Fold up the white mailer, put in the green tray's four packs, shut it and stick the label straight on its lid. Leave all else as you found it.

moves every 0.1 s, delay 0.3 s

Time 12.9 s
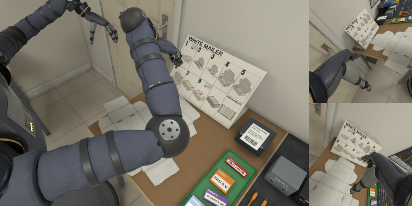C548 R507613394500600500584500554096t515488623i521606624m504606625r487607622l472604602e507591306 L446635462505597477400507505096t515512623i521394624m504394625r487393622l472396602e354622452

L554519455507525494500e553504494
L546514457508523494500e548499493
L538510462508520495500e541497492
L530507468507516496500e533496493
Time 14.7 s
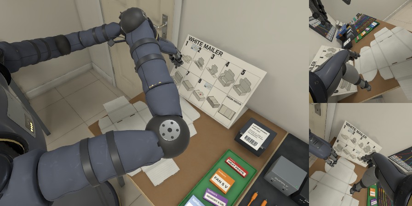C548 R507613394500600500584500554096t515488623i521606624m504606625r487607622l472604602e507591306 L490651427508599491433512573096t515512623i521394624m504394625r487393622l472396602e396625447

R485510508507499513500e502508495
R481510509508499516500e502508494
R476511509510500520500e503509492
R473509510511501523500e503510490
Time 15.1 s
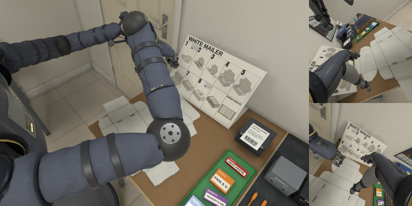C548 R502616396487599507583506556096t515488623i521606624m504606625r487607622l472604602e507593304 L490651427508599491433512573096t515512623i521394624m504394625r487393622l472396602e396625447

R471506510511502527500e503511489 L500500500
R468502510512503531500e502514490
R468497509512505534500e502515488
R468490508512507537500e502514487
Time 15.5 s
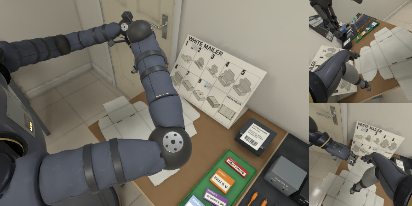C548 R491620401459589521578523558096t515488623i521606624m504606625r487607622l472604602e508597300 L490652426508599491433512573096t515512623i521394624m504394625r487393622l472396602e396625447

R471486507511509541500e502516485
R476478507510511546500e502514483
R482472505509513549500e501515483
R490467504507515553500e500517483
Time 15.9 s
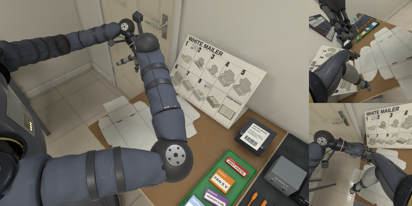C548 R476617406424552539565550558096t515488623i521606624m504606625r487607622l472604602e509604295 L490652426508599491432512573096t515512623i521394624m504394625r487393622l472396602e396625447

R499464502505515556500e499517485
R510464501503515560500e499515484
R520468500500516563500e499514483
R529475499497516566500e498515485
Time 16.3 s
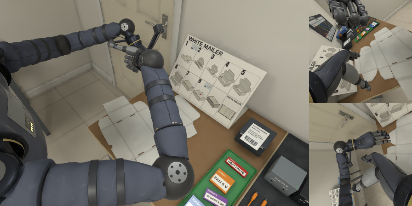C548 R469602409420486558527578556096t515488623i521606624m504606625r487607622l472604602e509610288 L490651427508599491433512573096t515512623i521394624m504394625r487393622l472396602e396625447

R535484497496514568500e497515487
R539496495494513570500
R540510495492513569500
R539523494491513567500
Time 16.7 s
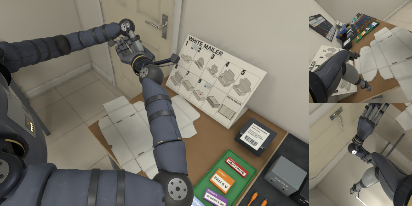C548 R481587410477434572465575557096t515488623i521606624m504606625r487607622l472604602e509615282 L490652427508599491432512573096t515512623i521394624m504394625r487393622l472396602e396625447

R536534492491514564500
R531543490489515560500
R527548488488516554500
R523551487486516546500e498506497
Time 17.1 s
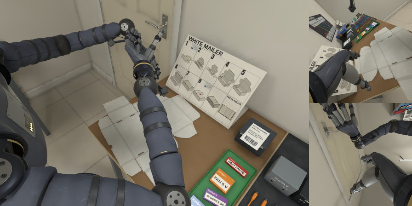C548 R500594407551459575425521563096t515488623i521606624m504606625r487607622l472604602e507620278 L490652427508599491432512573096t515512623i521394624m504394625r487393622l472396602e396625447

R519551486485515539500e498506499
R515548486483514533500e499504501
R513543486482512527500e499503504
R509538486482508523500e499503504
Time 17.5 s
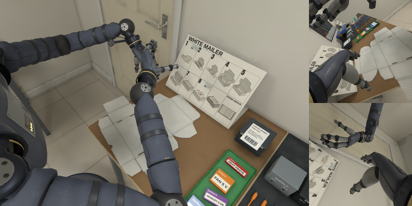C548 R511614402576515564439483577096t515488623i521606624m504606625r487607622l472604602e507622276 L490652427508599491432512573096t515512623i521394624m504394625r487393622l472396602e396625447

R507533486482505519500e500501504
R504527488483502516500e501498505
R501522489485499515500e500499506
R499518490487497514500e500500504
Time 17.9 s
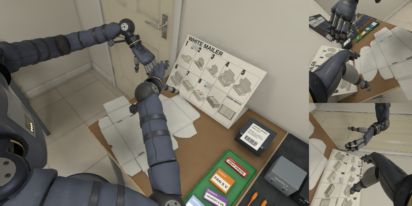C548 R517637394567564538462485591096t515488623i521606624m504606625r487607622l472604602e506624277 L490652427508599491433512573096t515512623i521394624m504394625r487393622l472396602e396625447

R496514491488495513500e500501505
R495510492490494512500e500500506
R494507493492494511500e500500505
R493505494493494510500e500500505
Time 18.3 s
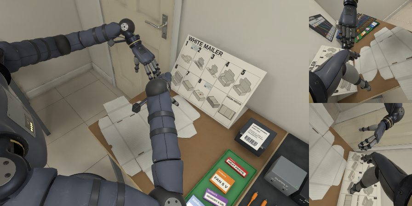C548 R517646390553581525463495593096t515488623i521606624m504606625r487607622l472604602e506623279 L490652427508599491433512573096t515512623i521394624m504394625r487393622l472396602e396625447

R492502495495493510500
R493500496496494509500
R494500496497495507500
R494500497498495506500
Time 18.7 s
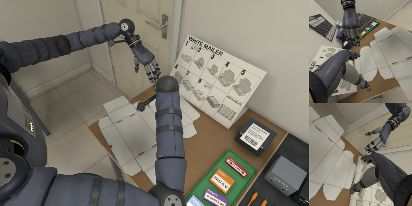C548 R514650386536591518455500589096t515488623i521606624m504606625r487607622l472604602e506624281 L490652427508599491432512573096t515512623i521394624m504394625r487393622l472396602e396625447

R495499497499496505500
R497499498499498504500
R498500499499499502500
R499500500
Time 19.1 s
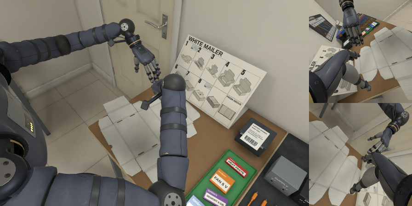C548 R510650385523596517447498585096t515488623i521606624m504606625r487607622l472604602e506623282 L490652427508599491432512573096t515512623i521394624m504394625r487393622l472396602e396625447

hold
hold
R506510504t500502501i500498501m500498500r500498500l500498501 L504507503t500498501i500502501m500502500r500503500l500502501
R513521509t500504501m500499500r500494500l500496502 L510515506t500491501i500509501m500509500r500509500l500507504
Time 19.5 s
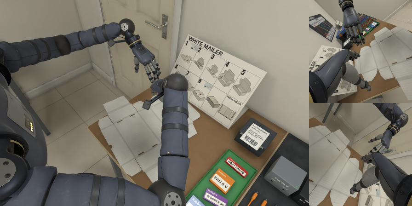C548 R509650384520597516446498584096t515488623i521606624m504606625r487607622l472604602e506623282 L490652427508599491432512573096t515512623i521394624m504394625r487393622l472396602e396625447

R521533514t500517504i500492503m500495501 L516523510t500489501i500511501m500512500r500512500l500508504
R526541517t500505501i500494501m500493500r500495500l500497502 L519528512t500487500i500512500m500512500r500512500l500507503
R525547516t500509500i500489500m500489500r500489500l500495503 L520533513t500488500i500511500m500512500r500512500l501508503
R521547513t500505499i500494499m500489500r500489500 L519535512t500487500i500512500m500512500r500512500l501509503
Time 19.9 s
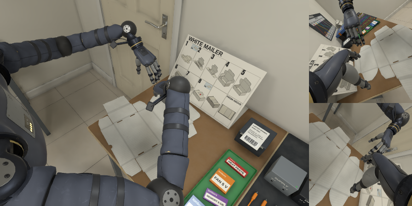C548 R513656387520597516445498584096t515491624i521604625m504605625r488603622l472601604e506625284 L493656428508599491433512573091t515506624i521401626m504400625r488399622l472400605e398626446

R514541508t500505499i500496498m500495500r500495500l501493503 L517536511t500493500i500512500m500512500r500512500l500511502
R508532505t500501499i500500499m500495500r500498500l501497501 L514536509t500494500i500504500m500505500r500505500l500508501
R504517502m500499500r500499500l500496501 L509532505t500496500i500504500m500505500r500504500l500505500
R501506500t500511500i500494500m500495499 L505525503l500503500
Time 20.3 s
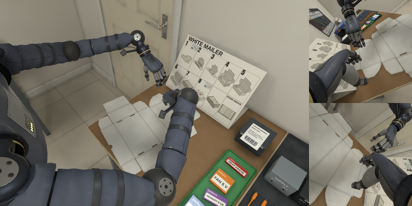C548 R523677393520597516445498584073t515504625i521591626m504592626r488591622l472595607e501633294 L502672434508599490433512573057t515490624i521418626m504417625r488417622l473413609e409629438

Rt500504500i500498500m500499500 L502514501m500501500
Rt500499500 Lt500490499i500506499m500503499l500501500
Lt500499500i500500499m500501500
Li500499500m500500501
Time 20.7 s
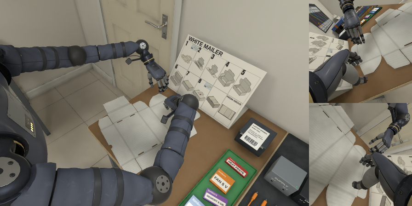C548 R524682394520597516446498584063t515510625i521588625m504588625r488590622l472591608e500634295 L505683436508599491433512573050t515486624i521422626m504421625r488421622l472419609e414631434

Li500497501m500499500
Lt500505501i500495502m500504498r500501500
Lt500512501i498487501m500520487r500515494l501507500
Lt500520500i496480500m501528472r501533477l504526492
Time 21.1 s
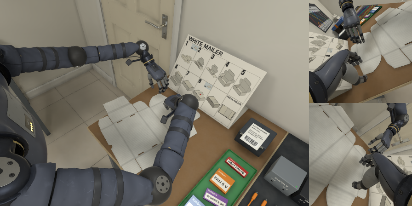C548 R524682394521597516446498584069t515505624i521589625m504589626r488590622l472591608e500634295 L505683436508599491433512573047t515484624i521422625m504422626r488421622l472419609e413631434

Lt500522498i495480498m502527459r502535458l507541471
Lt500517498i496486497m502515467r503522456l505532456
Lr502507472l502514462
Lm500502493r500501490l500501482
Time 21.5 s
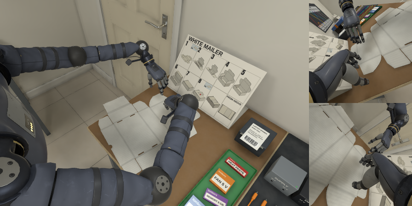C548 R524682394521597516446498584069t515505624i521589625m504589626r488590622l472591608e500634295 L505683436508599491432512573062t515503625i517401626m505451596r489454598l476448599e413631434

Lm500500495r500500498
R500501500 L500500500t500494501i500504501r500499496l501499497
R501509499 L501503500t500494502
R502517499 L502507499t500491501i500508501
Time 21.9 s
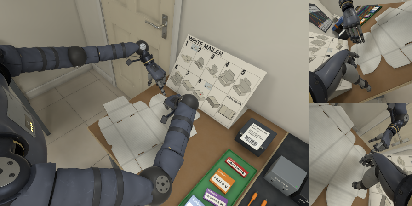C548 R524682394521597516446498584069t515505624i521589625m504589626r488590622l472591608e500634295 L505683436508599491432512573072t515512623i515395624m506457577r490461570l478462563e413631434

R502519499 L502511499t500488500i500513499l500500499
R501517500 L502514499i500510500
R500515500 L502515499499501501500t500492496i500512489
R499514500 L503515499t501490490i501512483
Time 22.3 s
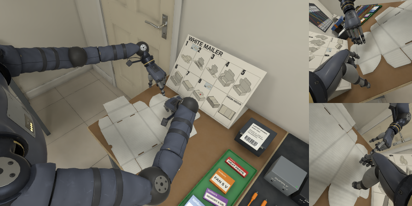C548 R525686393520597516446498584069t515505624i521589625m504589626r488590622l472591608e499636295 L505685436508599491433512573059t515504625i515402625m506457575r490460567l479461560e414631433

R500514500 L503515498t501489484i501508486
R500513500 L502516498t500489495i500503502m500500499r500500499l500500499
R500514499 L502516499t499501497i500500498m500500499l501500500
L503516500t499499499i500502498l501500500
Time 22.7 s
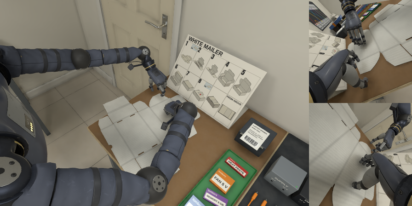C548 R525692394521596516446497584070t515504624i521589625m504589626r488590622l472591608e497638296 L506691435507599490433512573036t516490618i516421612m506457575r490460566l479461560e419631429

L503511500t500491495i501510493m500500498r500500498l500500498
R502514499t502503501 L503509500t500483496i502516495m500500497r500500497l500500497
Ri502501500 L506507496t501483494i502513493m500500497
Ri502502500 L508505491t501507499i499490501m500500502r500500502l500500502
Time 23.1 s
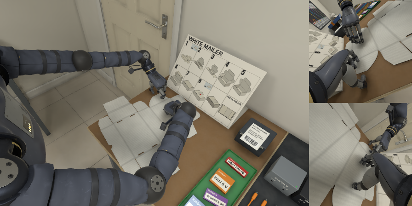C548 R524692394522596517446498584071t514503624i520588625m504589626r488590622l472591608e497639297 L506696434507599491433512573028t516484609i516425609m506456573r490460565l479461559e423631425

R502514498t502504500 L510503488t501514500m500500502r500500502l500500502
Rt502505500i502503500 L511502486t501513500m500500503r500500502
L508504491t502507499l500500501
Rt502505501 L505504493t502503499
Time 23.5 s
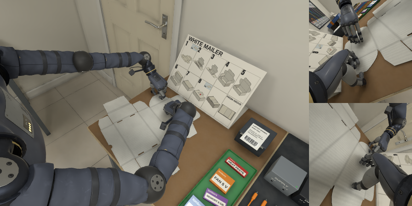C548 R524692394522596516446498584071t514502624i521588625m504589626r488590622l472591608e497639297 L508696432508599490433512573027t515483607i516425607m506457573r490460565l479461559e424631423

R501514498i502502501 L504498494501500501500t503500498
L504491495502500502500t503498498
Rt502506501 L506483493499500500500t504497498e491499510
Ri501503500e499501502 L508479490495500497500t503496497e493498509
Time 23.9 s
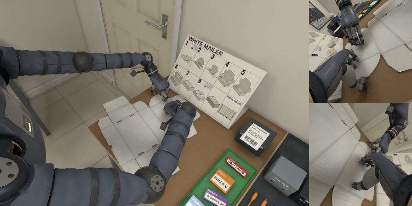C548 R525692394522596516446498584071t515503624i521589625m504589626r488590622l472591608e497639297 L509696430507599492433510574036t514490608i516421608m506457574r490460566l479461560e424632424

Rt501504500 L511479485492499495500t503495497
R501513498t501506500i500499500m500498500 L511481484492499495500t503494497
R499503497499499502500t501511500i500497500m500497500 L500487499495499496500t502494496
R495493494t501513500i500495500 L485494520498498497500t501497499i500501500
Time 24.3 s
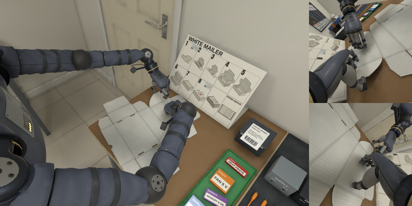C548 R525692394522596516446498584071t515503625i521589626m504589626r488590622l472591608e498638297 L510687428510599488433515573035t516489608i516421608m506457574r490460566l479461560e421631427

R480488486497500504500t502508500 L472498536499496497500t499500500
R462488478495500506500t500493500i500503500m500502500l501500501 L463500537498496497500t499500500
R454493472494500508500t500490500m500503500 L460504534497495497500t499497499i500502499m500500499l500500499
R455497470494500508500 L462507532497495497500t499498500i500503500m500500501l501500500
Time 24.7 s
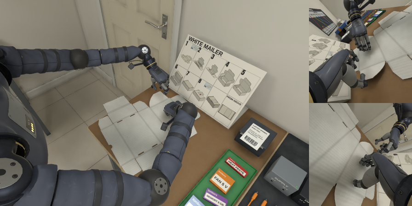C548 R522690391518597514446498584056t515514624i521585626m504587626r488590622l472591608e499638292 L507683434515598485432521570028t517483606i516422608m506457574r490460566l479461560e412634434

R457499471494500508500e500501472 L465510531497496497500t500498500i500502499m500499500e466506513
R457499471494500509500 L466510530497496497500t501495500i501504499m500500497r500499498l500500498
R456499471494500509500 L470508527498496498500t501500500i500501500m500500499r499500500l499500500
R455498471494500508500 L478505520498497498500t500498500i500503500m500500499r500500499l500500499
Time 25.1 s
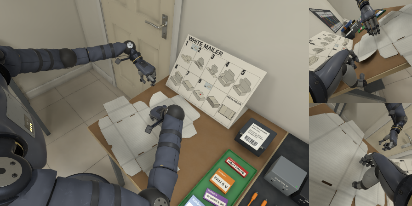C548 R504688380509599507446499584069t515505624i521589626m504589626r488590622l473591608e499639283 L492685447520596482429527565025t516481606i516424608m506457574r490460566l479461559e399637439

R456499471494500508500 L489502510t500503500i500499501m500500502r500500502l500500501
R461502474495500508500 L497501503r500500501
R474510483496499506500 Lt500502500
R487516492
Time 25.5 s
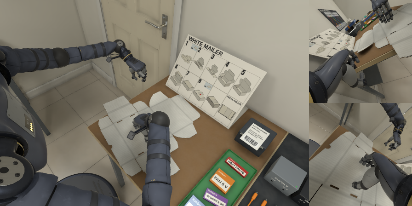C548 R485687368498600499446500584070t515505624i521589626m504589626r488590622l473591608e498640272 L481688457524595480427531560022t517479606i517427607m506456573r490460565l479461559e389639442

R496518498499500501500
R499518500
R501513499
hold
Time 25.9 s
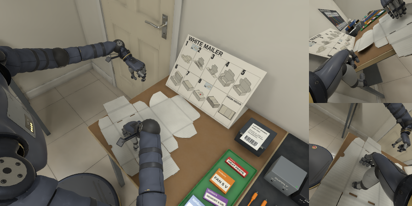C548 R475691361491599495446500584070t515505624i521589626m504589626r488590622l473591608e495642267 L481688457524595480427531560025t517481606i517426608m506456574r490460566l478461559e389639442

R502513498
Rm499504502
hold
Rt500502500m498505502
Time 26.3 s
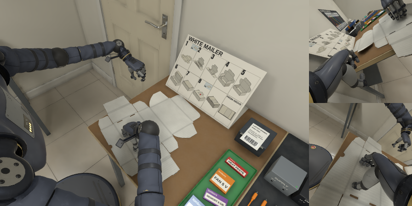C548 R475692362491600496446499584070t515503624i521589626m505587624r488590622l473591608e495643267 L481688457524595480427531561025t517481606i517426608m506456574r490460566l478461559e389639442

Rm498506503 L502502501
L503502501
Rt500502501m498507503
hold
Rt500502501
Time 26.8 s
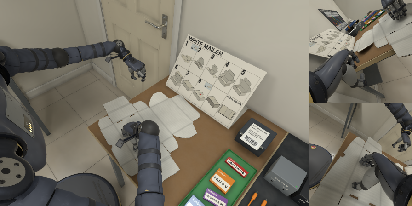C548 R474692362491600496446499584070t515503624i521589626m504587624r488590622l473591608e495643267 L481688457524595480427531560025t517481606i517426608m506456574r490460566l478461559e389639442

Rm498508503
Rt500502500 Lt504498501i499497502m500500501
Rm498509502 Lt522487504i499482507m500501515r500501505l501500501
Rm498510502 Lt543467498i502458505m498471545r498491535l500501514
Rt500502500 Lt546449485i505442491m497419544r494449554l493478540
Rm498510502 Lt527439470i507455485m499398513r493405531l482436537
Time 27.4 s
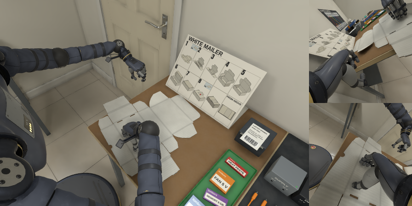C548 R475692362491600497446498584069t515504625i521589626m504587625r488590622l473591608e495643266 L481688457524595480427531561025t519480607i516423609m506457575r490460566l478461559e389639442

Lt501446467i509477487m501424486r494412500l482422513
Rm498511502 Lt489466478i506492492m501468482r499450482l487440486
Lt489486491i504495495m500490491l497478487
Lt491495499m500494493r500492492l500492493
